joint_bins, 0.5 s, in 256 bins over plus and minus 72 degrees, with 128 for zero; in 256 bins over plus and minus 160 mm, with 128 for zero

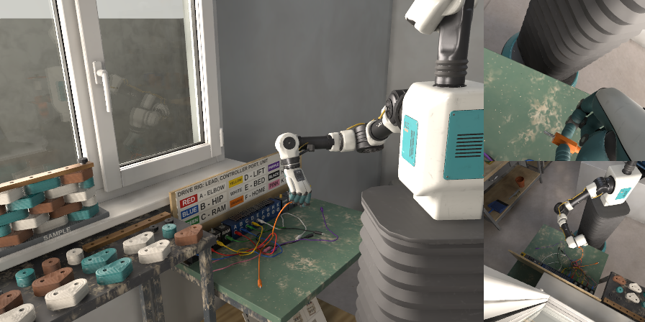R joints -2 61 98 -102 98 65, 302 -377 203, 19 -25 -95, -52 79 -31, 1, tips 18 35 106, 19 56 108, 7 46 62, -10 44 55, -22 43 50. Torso joints 384. Base. Camera 433 918 783, 4 -95 -30, -100 -3 -4

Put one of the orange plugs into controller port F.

128 128 128 128 128 129 1 128 128 128 128 128 128 128 128 128 128 128 128 128 128 128 128 88 72 149
